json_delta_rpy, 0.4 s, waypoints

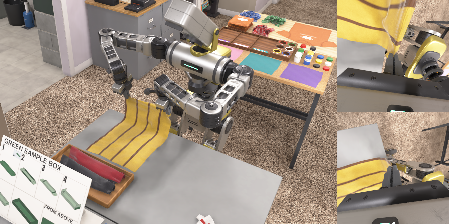R 232 -290 965, -34 -3 -94, -93 -10 34, 2. L 209 -47 966, -33 -2 -94, -94 -10 34, 2. Base. Camera 1328 688 1952, -67 -44 -59, -58 81 5

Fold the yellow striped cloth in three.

{"right": {"position": {"x": -1.3, "y": -0.1, "z": -1.6}, "rotation": {"roll": 0.0, "pitch": 0.1, "yaw": 0.2}, "grip": 0.03}, "left": {"position": {"x": -1.9, "y": 0.3, "z": -2.6}, "rotation": {"roll": 0.1, "pitch": 0.4, "yaw": 0.1}, "grip": 0.03}, "base": {"forward": -0.2, "left": 0.0, "turn_left": 0.0}}
